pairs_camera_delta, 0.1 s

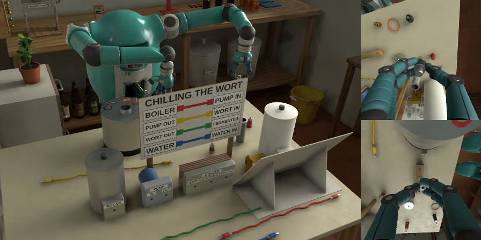R -70 -89 1762, -5 81 58, -48 -53 70, 0, tips 0 -9 145, 12 6 146, -12 10 146. L 291 -200 1882, -8 88 48, 98 -1 18, 11, tips 0 15 145, 12 -15 147, -12 -12 146. Base. Camera 1877, 2 -84 -55

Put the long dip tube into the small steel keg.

R: position x=+0 y=-18 z=-12 grip=-1 thumb thumb_x=+0 thumb_y=+6 thumb_z=-3 index index_x=+0 index_y=-3 index_z=-2 middle middle_x=+0 middle_y=-5 middle_z=-2 | L: position x=+0 y=+0 z=+0 grip=-11 thumb thumb_x=+0 thumb_y=-12 thumb_z=-5 index index_x=+0 index_y=+12 index_z=-5 middle middle_x=+0 middle_y=+6 middle_z=-2 | base forward=+0 left=+0 turn_left=+0.0
